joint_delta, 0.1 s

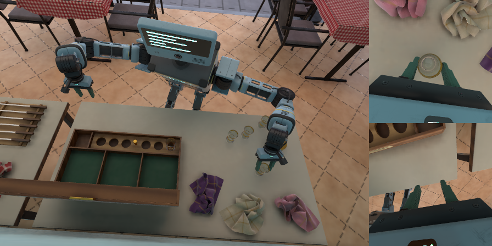R joints 152 62 -86 94 -75 115 -161, 492 -392 203, 0 0 -100, 29 -96 0, 50. L joints 117 91 -68 103 79 -81 34, 492 583 77, 39 15 -91, 37 -93 0, 55. Torso joints 255. Base. Camera 926 247 1022, -49 -12 -86, -34 94 6

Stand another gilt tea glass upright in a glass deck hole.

L500500500500500500500496
